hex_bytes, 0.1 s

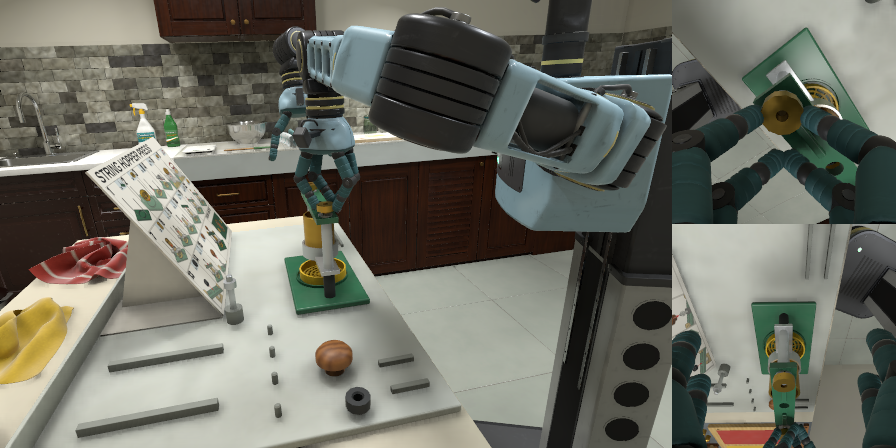R -78 136 853, 5 97 -25, 98 0 21, 112, tips 18 -66 131, 19 66 131, -19 66 131, -19 -66 131. L -18 180 623, 0 100 1, -91 0 42, 22, tips 19 18 131, 19 -21 131, -19 -6 130, -19 5 130. Base. Camera 377, -1 34 94, 100 4 0

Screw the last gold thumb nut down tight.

8008008008008008000008008008008008008008008008008008008007FD7ED80181C8148ECEF2800800800800800800800800800800800800800800800
